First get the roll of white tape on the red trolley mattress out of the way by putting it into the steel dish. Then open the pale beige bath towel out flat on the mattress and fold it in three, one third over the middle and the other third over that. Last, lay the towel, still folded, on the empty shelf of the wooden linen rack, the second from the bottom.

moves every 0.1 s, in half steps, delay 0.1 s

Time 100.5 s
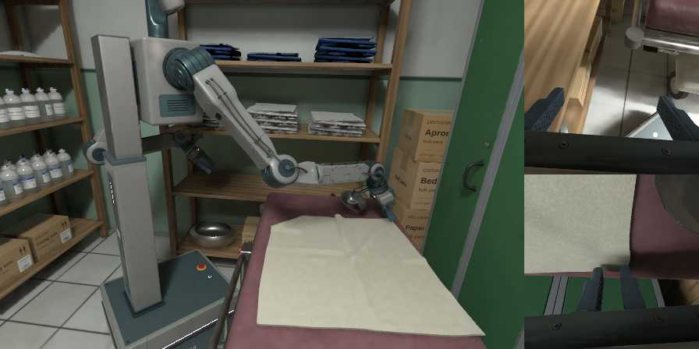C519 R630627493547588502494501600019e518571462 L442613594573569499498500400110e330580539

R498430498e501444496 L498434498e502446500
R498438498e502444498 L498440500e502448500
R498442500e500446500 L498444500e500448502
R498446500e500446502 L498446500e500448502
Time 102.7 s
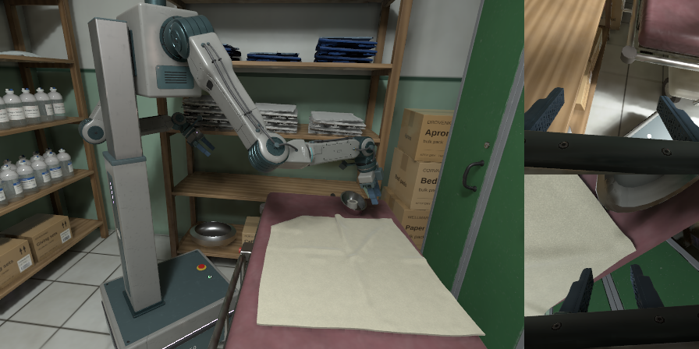C519 R609607488539592503555474579043e508553448 L442592594573569499498500400110e330558539

R375514497533590520500
R373516499530588518500
R373520499528586517500
R373520499526584515500
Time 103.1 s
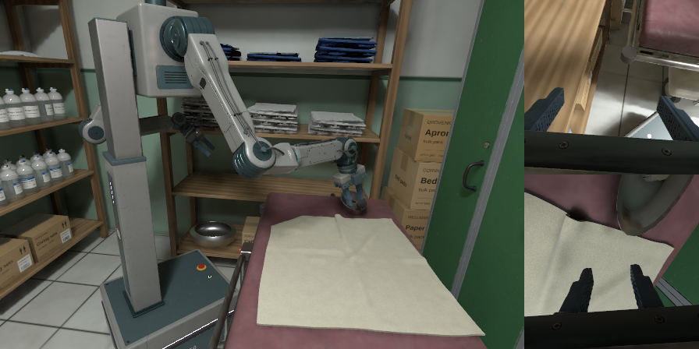C519 R590609488532595503588470537043e498554437 L442592594573569499498500400110e331558539

R375522499523584514500
R378522501521582514500
R380522500521582512500
R382522502520580508500
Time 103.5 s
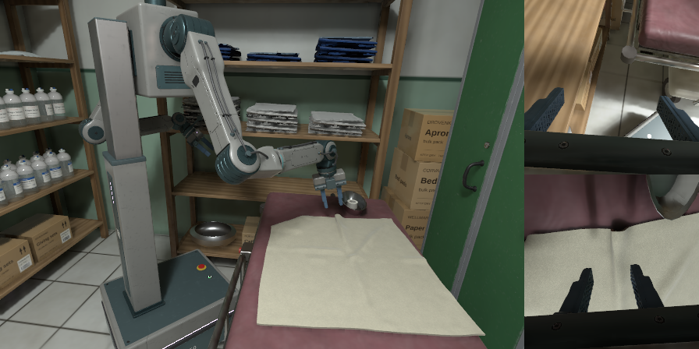C519 R570613488526597502596475489043e488555430 L442592594573569499498500400110e331558539

R386522501518580507500
R390522500517578505500
R394522499517578503500
R400522500517574503500
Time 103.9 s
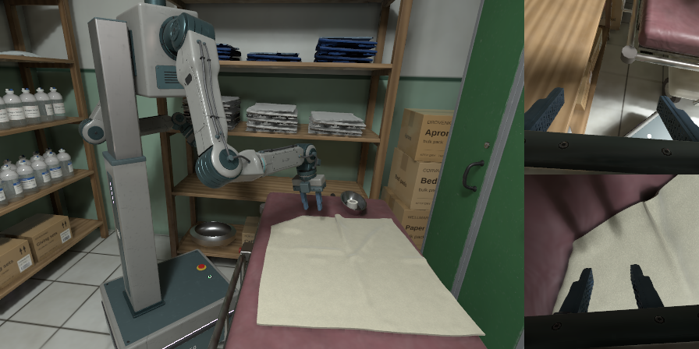C519 R551617488523597501582481446043e476556425 L442592594573569499498500400110e331558539

R414518499515566501500
R433514500512554500500
R457508501508534498500
hold
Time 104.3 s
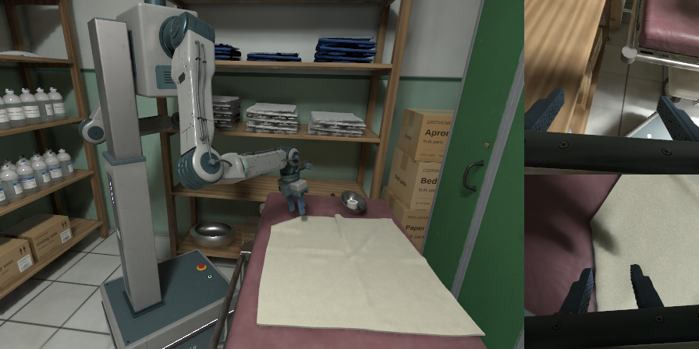C519 R538621487523597501557487419043e464558422 L442592594573568499498500400110e331558539

R492498502502506500500
hold
R498498500
hold
hold
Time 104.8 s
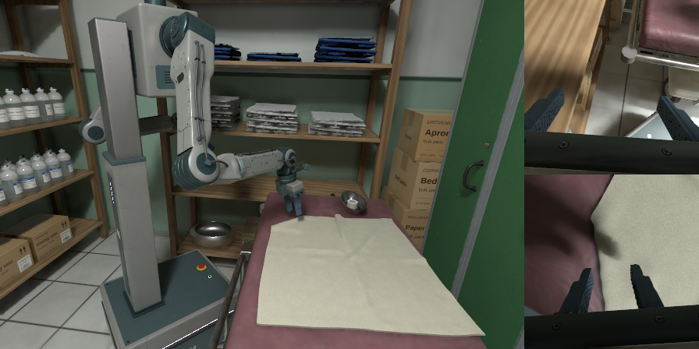C519 R536621488524597501553488416043e461558422 L442592594573569499498500400110e331558539

hold
R500498500
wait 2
R486518493498498498500
R473538487497496496500
R471550486497494496500
R480544492
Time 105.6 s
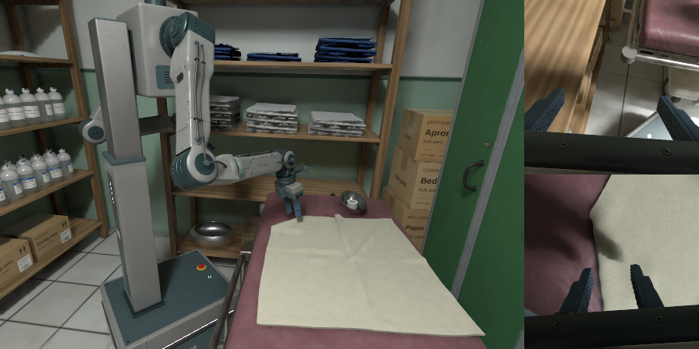C519 R535624487524597500554487417043e459558422 L442592594573569499498500400110e331558539

R491530496
hold
hold
hold
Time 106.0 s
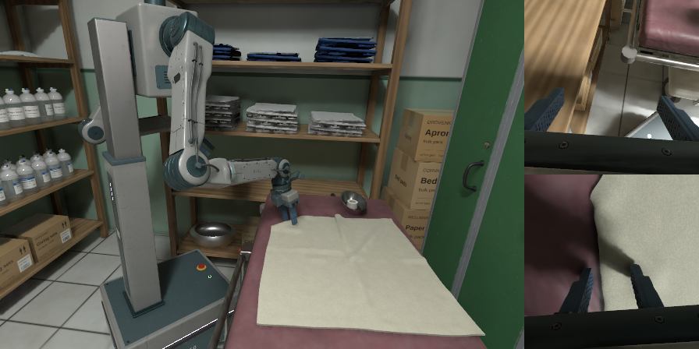C519 R533630485525597500555486418043e455559424 L442592594573568499498500400110e331558539

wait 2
R498500500
hold
R498502500
R498502500500500500486
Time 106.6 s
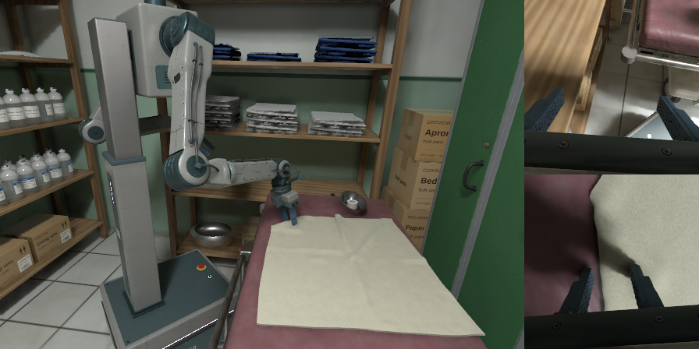C519 R532630485525597500555486418043e455559424 L442592594573568499498500400110e331558539

R498502500
hold
hold
hold
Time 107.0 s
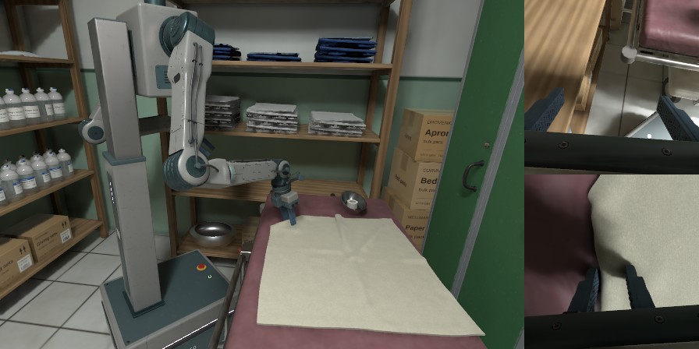C519 R532631485525597500555486418030e455560424 L442592594573568499498500400110e331558539

hold
R500502502
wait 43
R500502500500500500490
R500502500500500500490
R500502500500500500490
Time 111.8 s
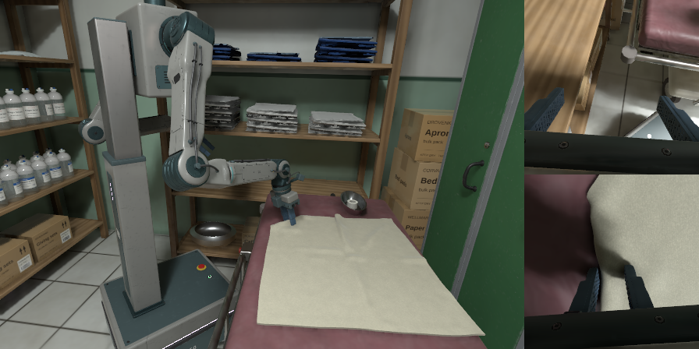C519 R532631485525597500555485418030e455560424 L442592594573568499498500400110e331558539

R498502502500500500490
hold
hold
hold
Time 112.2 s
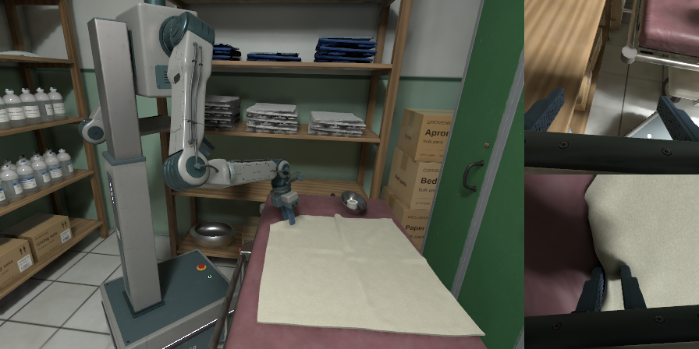C519 R532631485526597499555485418020e455560424 L442592594573568499498500400110e331558539

R500502500502500502500
R500504500502500502494
R500502500502500502494
hold
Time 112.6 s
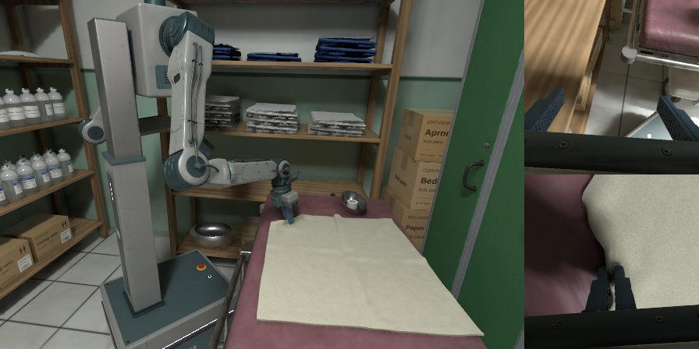C519 R533630485525597500555486418006e455560424 L442592594573568499498500400110e331558539

hold
hold
hold
hold
hold
hold
hold
hold
hold
R498502500
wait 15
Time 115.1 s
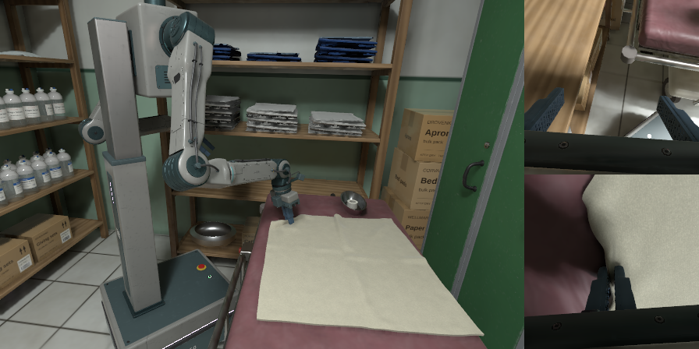C519 R532630485525597500555486418006e455559424 L442592594573568499498500400110e331558539

hold
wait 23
R498484500502500502500
R498472500506500507500
R498462500513500516500
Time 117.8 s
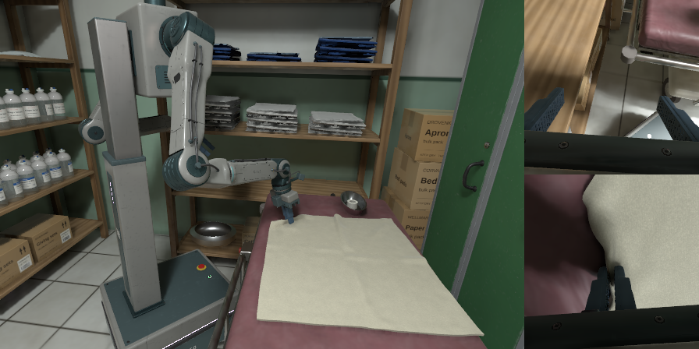C519 R532629485525597501555487418006e455559423 L442592594573568499498500400110e331558539

R498462502521498524500
R498462502527498531500
R498464500530496535500
R496462501532498536500
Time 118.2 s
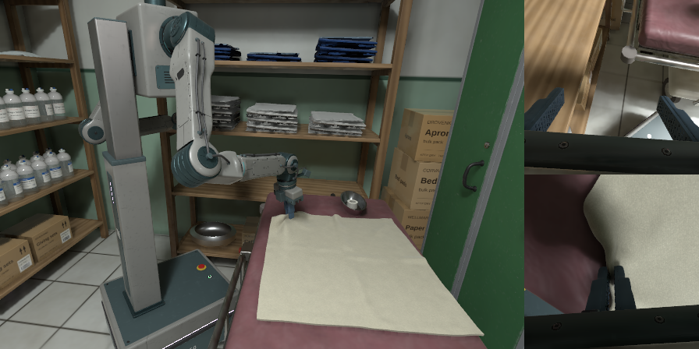C519 R532624485512599512557503418006e464553416 L442592594573568499498500400110e331558539

R496460501532498536490
R496460503532498536500
R496458501532496534500
R496458501532496534500
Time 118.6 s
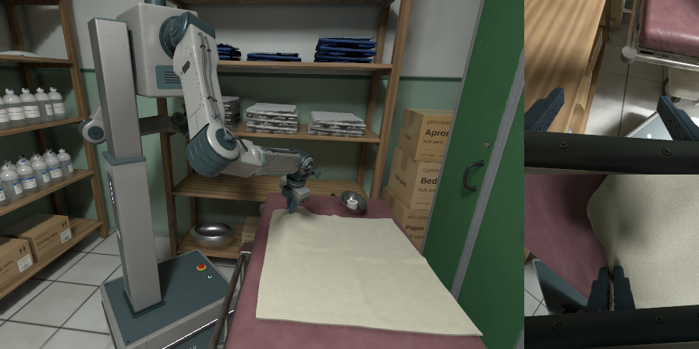C519 R532618485491595529555529421005e475542407 L442592594573568499498500400110e331558539

R496458501534498536500
R496458501534498536500
R498458502532498534500
R498468502523498524500
